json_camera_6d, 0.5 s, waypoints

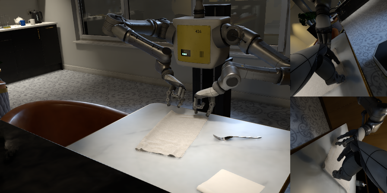R 143 38 1481, -24 95 -22, 86 10 -51, 21, tips 14 24 134, 17 76 136, 7 47 80, -11 43 71. L 272 76 1439, -7 93 37, 89 22 -40, 24, tips 14 -22 134, 16 -78 135, 7 -47 80, -11 -44 71. Camera 588, -6 -94 -33
{"right": {"position": [0.143, 0.038, 1.481], "rotation": [0.457, 0.310, 0.834, 0.857, 0.095, -0.506], "gripper": 0.021, "thumb": [0.014, 0.024, 0.134], "index": [0.017, 0.076, 0.136], "middle": [0.007, 0.047, 0.080], "ring": [-0.011, 0.043, 0.071]}, "left": {"position": [0.272, 0.076, 1.439], "rotation": [0.453, -0.304, 0.838, 0.889, 0.225, -0.399], "gripper": 0.024, "thumb": [0.014, -0.022, 0.134], "index": [0.016, -0.078, 0.135], "middle": [0.007, -0.047, 0.080], "ring": [-0.011, -0.044, 0.071]}}

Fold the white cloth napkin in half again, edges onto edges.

{"right": {"position": [0.151, 0.054, 1.487], "rotation": [0.431, 0.331, 0.839, 0.881, 0.048, -0.471], "gripper": 0.017, "thumb": [0.015, 0.027, 0.134], "index": [0.016, 0.074, 0.135], "middle": [0.007, 0.047, 0.081], "ring": [-0.011, 0.043, 0.071]}, "left": {"position": [0.259, 0.080, 1.441], "rotation": [0.406, -0.307, 0.861, 0.913, 0.091, -0.398], "gripper": 0.021, "thumb": [0.014, -0.025, 0.134], "index": [0.017, -0.077, 0.135], "middle": [0.007, -0.047, 0.080], "ring": [-0.011, -0.043, 0.071]}}
